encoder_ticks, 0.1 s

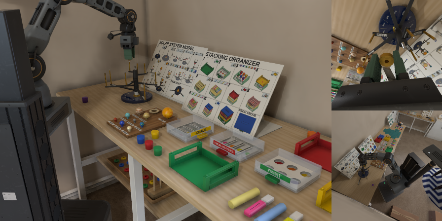R joints 44 26 89 0 65 -126, 409 -343 997, -1 0 -100, 99 -14 -1, 28. Torso joints 469. Base. Camera -1048 -607 1285, 93 6 -37, 5 -100 -2
2554,2348,3064,2045,2783,614,28,469,0,0,2048

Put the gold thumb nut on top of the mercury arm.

2540,2393,2994,2048,2803,535,25,469,0,0,2048
